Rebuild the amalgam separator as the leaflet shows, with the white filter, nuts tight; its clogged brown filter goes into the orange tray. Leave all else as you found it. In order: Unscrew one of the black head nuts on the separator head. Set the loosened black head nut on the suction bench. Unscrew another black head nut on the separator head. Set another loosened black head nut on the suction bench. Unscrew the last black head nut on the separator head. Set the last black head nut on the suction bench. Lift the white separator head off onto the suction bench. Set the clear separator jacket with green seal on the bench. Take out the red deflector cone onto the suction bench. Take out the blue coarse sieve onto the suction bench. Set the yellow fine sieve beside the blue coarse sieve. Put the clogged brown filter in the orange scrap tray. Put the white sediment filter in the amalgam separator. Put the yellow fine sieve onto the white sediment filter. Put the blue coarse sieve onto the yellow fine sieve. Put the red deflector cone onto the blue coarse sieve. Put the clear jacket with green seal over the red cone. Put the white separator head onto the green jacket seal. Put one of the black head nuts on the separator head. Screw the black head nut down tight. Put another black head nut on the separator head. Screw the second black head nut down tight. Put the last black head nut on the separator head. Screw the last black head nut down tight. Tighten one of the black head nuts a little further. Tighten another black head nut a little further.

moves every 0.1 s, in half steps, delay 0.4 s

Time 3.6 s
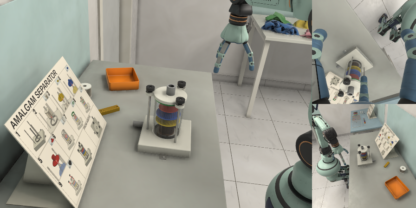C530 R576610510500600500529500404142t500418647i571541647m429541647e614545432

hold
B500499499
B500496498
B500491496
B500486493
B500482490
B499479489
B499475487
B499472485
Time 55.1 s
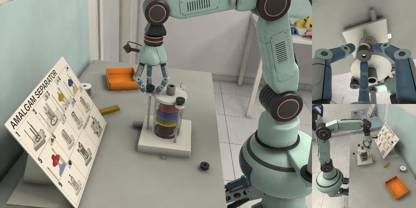C530 R505621478500600500585500552040t500472647i524514647m476514647e591549490

Rt500505500i495497500m501499499
R500500500t500501500i499499500m503498499
R500500500500492500500t500507497i492495496m511494495
R500500500500454500500t500512494i486492492m517490491
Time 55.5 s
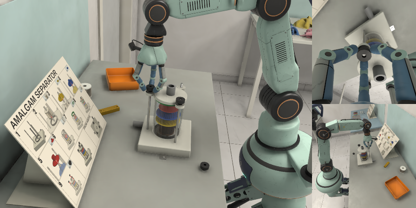C530 R505621478500600500594500535027t500478647i519511647m481511648e591549490

R500500500500414500500t500513494i485491492m518490491
R500500500502394501500i485491491m518491490
R502498501502390501500t500514493i484489490m520491489
R500498503500392500500t500515493i482488489m522490488
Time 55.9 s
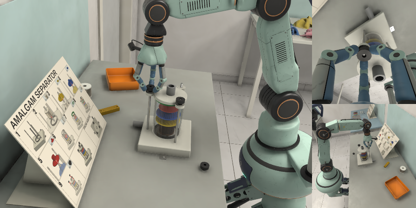C530 R505621478500600500591500542024t500480647i517510647m482510647e591549490

R499498502498392499500t500516492i481488488m523490487
R499498502500390500500
R499498502500390500500
R500498500500390500500
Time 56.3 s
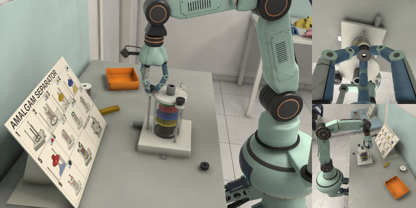C530 R505621478500600500534500594023t500481647i516510646m483509647e591548490

R499498502500390500500
R499498502500392500500
R499498502500392500500
R499498502500390500500
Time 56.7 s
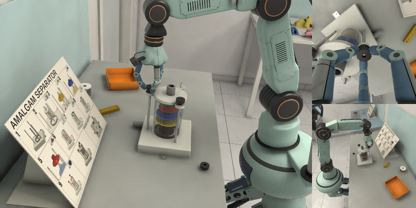C530 R505621478500600500452500588023t500481646i516510646m483509647e591549490

R500498500500390500500i481487488m523491488
R500498500500388500500
R500498500500392500500
R500498500500390500500
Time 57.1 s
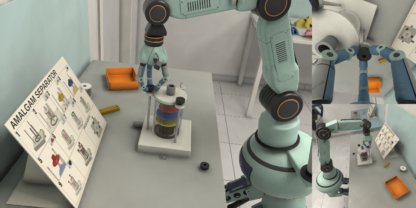C530 R506621478500600500403500525022t500481646i517510646m483508647e591549490

R500498500500390500500
R500498500500390500500
R500498500500392500500
R500498500500392500500
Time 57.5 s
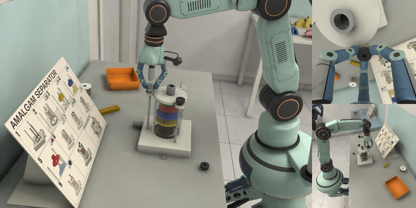C530 R505621478500600500417500444022t500481646i517510646m483509647e591548490

R501498498500390500500
R501498498500390500500
R500498500500398500500t500512495i485491492m517493492
R500498500500436500500t500504499i495497498m506498498
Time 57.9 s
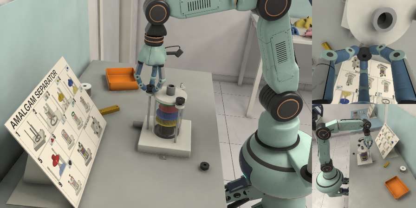C530 R505621478500600500485500401022t500481646i517510646m483509647e591548490

R500498500500486500500t500499500i501500500m499500500
R500500500500542500500t500497500i503501500m497501500
R500500500500588500500t500495499i504502499m496502499
R502500501500606500500t500493499i505504499m493504499
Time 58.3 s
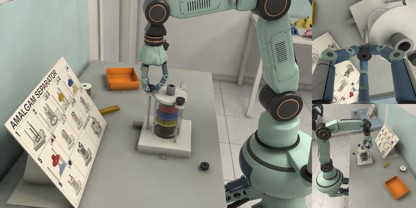C530 R505621478500600500558500419023t500481646i517510646m483509647e591548490

R500500500501608498500t500494500i505505500m495504500
R500500500501610498500t500497500i503502500
R500500500500610500500m499501500
R500500500499610502500
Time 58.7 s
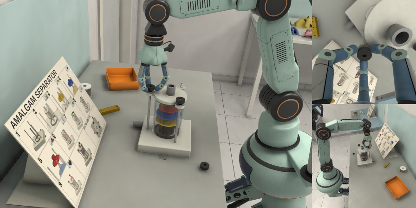C530 R505621478500600500521500402030t500477646i521511646m480511647e591548490

R500500500500608500500i499500500
R500500500500610500500
R500500500500610500500
R500500500500610500500
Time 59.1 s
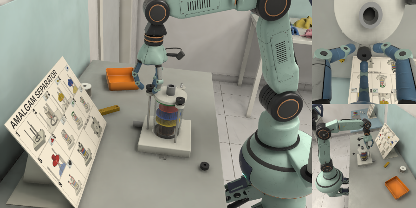C530 R505621478500600500442500419040t500472646i524514646m476514647e591548490

R500500500500608500500
R500500500500608500500
R500500500499608502500
R500500500499610502500
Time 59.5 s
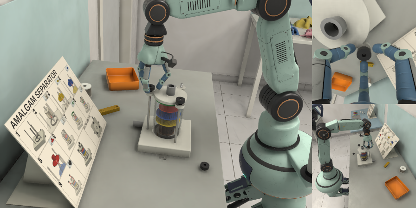C530 R505621478500600500401500489039t500472646i524514646m476514646e591548490

R502500501500608500500
R500500500500608500500
R500500500500608500500
R500500500500608500500
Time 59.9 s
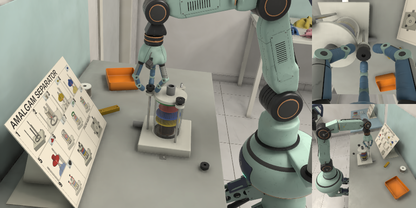C530 R505621478500600500426500567039t500472646i524514646m476514646e591548490

R500500500500608500500
R500500500500608500500
R500500500500608500500
R500500500500610500500
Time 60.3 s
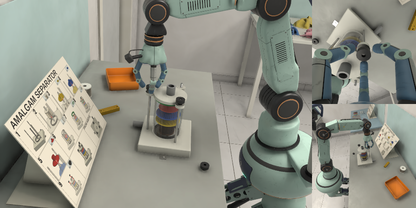C530 R505621478500600500499500600039t500472646i524514646m476514646e591548490

R500500500500602500500t500504500i497498500m504498500
R500500500500564500500
R500500500500522500500m504498500
Rt500504500i497498500m504498500
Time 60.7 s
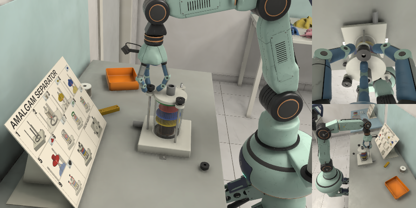C530 R505621478500600500573500568039t500472646i524514646m476514646e591549490

Rt500504500i497498500m504498500
Rt500504500i497498500m504498500
Rt500504500i497498500m502499500
R500500500500492500500t500499500i497498500m500500499
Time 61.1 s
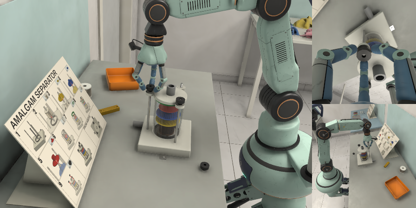C530 R505621478500600500594500535032t500476646i521512646m480512646e591548490

R500500500500454500500t500502499i497498499m504497498
R500500500500412500500t500509496i490494495m513492494
R500500500500394500500t500515493i485490491m519490490
R500500500500390500500t500517492i482489489m521489488
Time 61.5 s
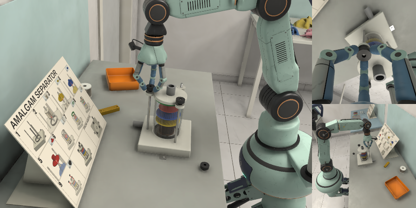C530 R505621478500600500593500536026t500479647i518511646m482511647e591548490

R500500500500390500500
R500498500500390500500
R502498501500390500500t500515493
R502500501500388500500
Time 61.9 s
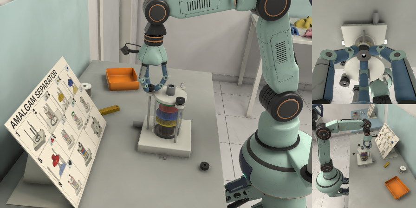C530 R505621478500600500553500585023t500480646i517509646m483510646e591549490

R502498501500388500500
R500498503500390500500
R500498503500390500500
R499498502500392500500
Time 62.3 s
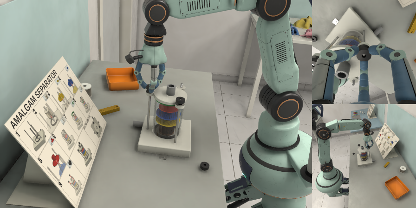C530 R505621478500600500472500596023t500481646i517509645m483510646e591549490

R499498502500392500500
R499498502500390500500i482492490m519488489
R499498502500392500500
R499498502500392500500
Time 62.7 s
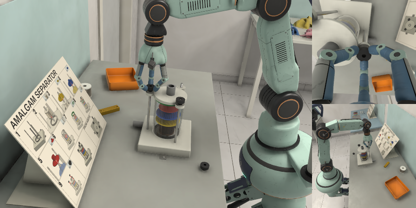C530 R505621478500600500410500543023t500480646i517509645m483510646e591548490

R499498502500390500500
R499498502500390500500
R499498502500390500500
R499498502500390500500
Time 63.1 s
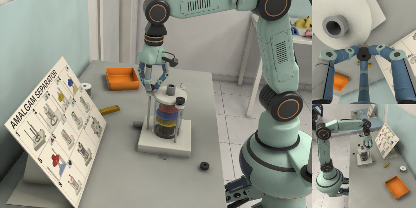C530 R506621478500600500407500462023t500480646i517509645m483510646e591549490

R499498502500390500500
R497498500500390500500
R497498500500392500500
R497498500500390500500
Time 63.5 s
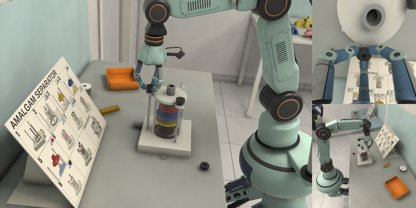C530 R506621478500600500466500406023t500481646i517509645m483510646e591548490

R498498499500390500500
R498498499499398502500t500511495i486494493m515490492
R500498500499436502500t500504498i495498498m505497498
R500498500500488500500t500499500i501500500m499500500
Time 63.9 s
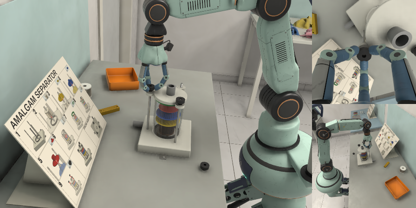C530 R505621478500600500547500412023t500481646i517509645m483510646e591549490

R498498499500544500500t500497500i503501500m498502500
R498500499500588500500t500495500i504502500m496502500
R500500500500606500500t500494500i504504500m494503500
R500500500500608500500i504505500m495502500
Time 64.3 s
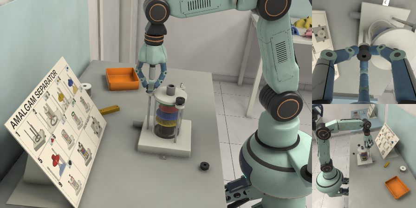C530 R505621478500600500588500452024t500480646i517510646m482510646e591548490

R500500500500610500500i503502501
R500502500500610500500m499500500
R500502500498610499500
R500500500498608499500t500499501
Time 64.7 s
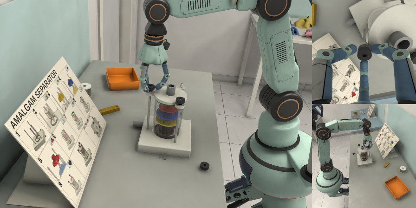C530 R505621478500600500541500409035t500475646i522512646m478513647e591548490

R500500500500610500500
R500500500500608500500
R500500500500610500500
R500500500500610500500
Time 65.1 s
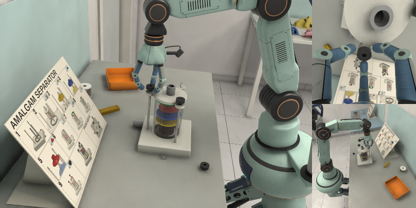C530 R505621478500600500460500408039t500473646i524514647m476514647e591548490

R500500500500610500500
R502500501500610500500
R502500501500610500500
R500500500500608500500
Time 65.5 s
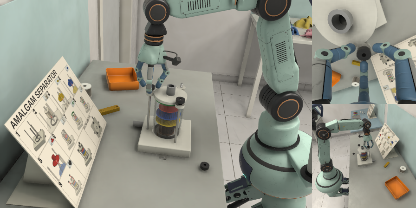C530 R505621478500600500405500468039t500472647i524514647m476514647e591548490

R500500500500608500500
R500500500499608502500
R500500500499610502500
R500500500500610500500
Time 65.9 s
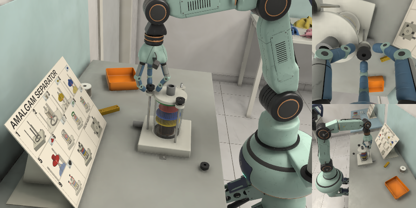C530 R505621478500600501413500549039t500472647i524514647m476514647e591548490

R500500500500610500500
R500500500500608500500
R500498500500610500500
R500500500500608500500
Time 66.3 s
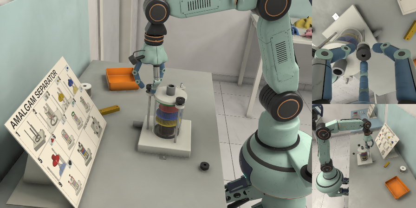C530 R505621478500600500478500597039t500472647i524514647m476514647e591548490

R500500500500608500500
R500500500500602500500t500506500i495498500m504498500
R500500500500564500500
R500500500500522500500t500506500i495497500m504498500
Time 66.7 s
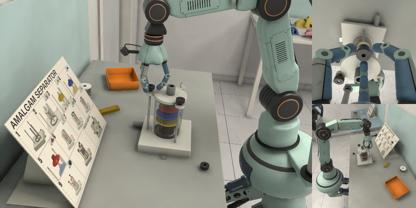C530 R505621478500600500557500582039t500472647i524514647m476514647e591549490

Rt500506500i495497500m504498500
Rt500506500i495497500m504498500
Rt500501499i495497499m504498500
Rt500503498i498499499m501499499
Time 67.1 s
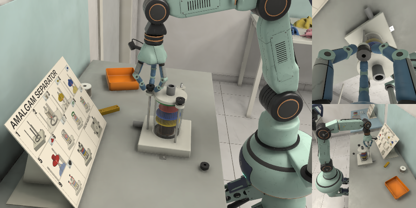C530 R505621478500600500593500536031t500477647i521512647m479512647e591548490

R501500498500492500500t500509496i491495496m509495496
R500500500500454500500t500516493i484491491m516491491
R500500500500412500500t500519491i479488487m521488488
R503500500500392500500
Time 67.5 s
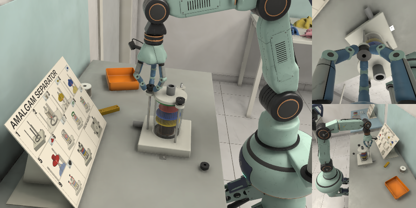C530 R505621478500600500594500535026t500479648i517510647m481511647e591548490

R503498500500392500500i481488488
R502498501500390500500
R502498501500392500500
R502498501500392500500
